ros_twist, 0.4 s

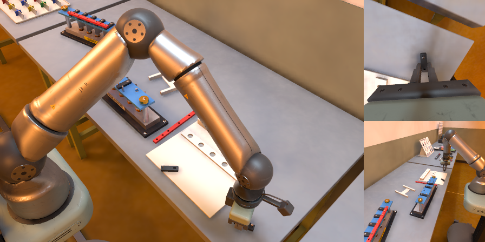R 389 -378 13, 0 0 -100, -92 -40 0, 16. Camera 24 -570 782, 46 52 -72, 75 -66 -1

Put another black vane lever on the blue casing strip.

twist: {linear: {x: 0.000, y: -0.001, z: 0.048}, angular: {x: 0.00, y: 0.00, z: 0.00}}
gripper: {position: 0.000}
